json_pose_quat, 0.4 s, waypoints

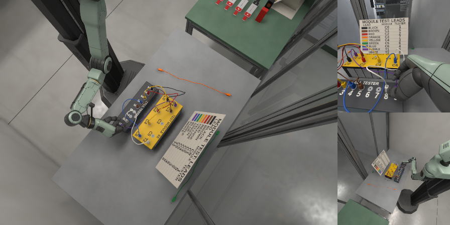R 267 -444 120, 31 52 -80, 86 -51 0, 12, tips 20 34 148, 20 79 150, 8 53 90, -14 48 80. Base. Camera 588 -562 1289, -6 21 -98, 96 29 0
{"arm": {"position": [0.267, -0.444, 0.120], "rotation": [0.157, -0.825, -0.468, -0.275], "gripper": 0.012, "thumb": [0.020, 0.034, 0.148], "index": [0.020, 0.079, 0.150], "middle": [0.008, 0.053, 0.090], "ring": [-0.014, 0.048, 0.080]}, "base": [0.000, 0.000, 0.000]}

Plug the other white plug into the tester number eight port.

{"arm": {"position": [0.271, -0.443, 0.134], "rotation": [0.146, -0.823, -0.474, -0.276], "gripper": 0.016, "thumb": [0.020, 0.032, 0.149], "index": [0.019, 0.081, 0.149], "middle": [0.008, 0.052, 0.090]}}
